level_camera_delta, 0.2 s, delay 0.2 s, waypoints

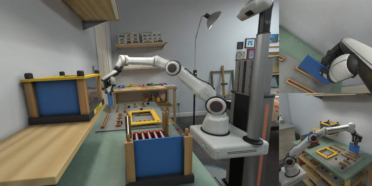R -258 192 1118, 0 100 -1, -100 0 -7, 0, tips 22 55 176, 33 75 177, 10 73 178, -14 60 80, -31 59 72. Base. Camera 342, -1 18 98, 100 5 0

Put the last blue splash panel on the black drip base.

R505475494501500500500t501524491i498489496m498486493r500500500l501499500 B500500501
